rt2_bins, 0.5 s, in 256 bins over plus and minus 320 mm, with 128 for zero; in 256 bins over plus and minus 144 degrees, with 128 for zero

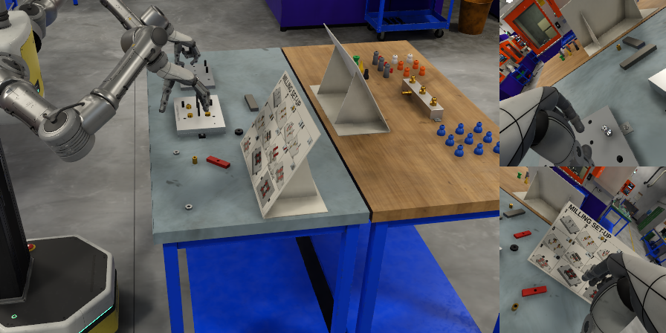R 580 -300 261, 0 0 -100, 100 0 0, 104, tips 9 -10 133, 25 112 135, 7 113 135, -11 113 131. L 637 399 91, 5 0 -100, -99 -11 -5, 10, tips 17 -32 122, 18 -70 124, 7 -47 80, -10 -43 71. Base. Camera 514 -1835 1035, 14 83 -54, 99 -16 0

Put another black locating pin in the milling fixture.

0 128 128 128 128 128 128 0 128 128 128 128 128 128 128 128 128 128 128 128 124 145 113 128 128 130 230 128 128 128 128 128 128 128 128 128 128 128 128 128 128 128
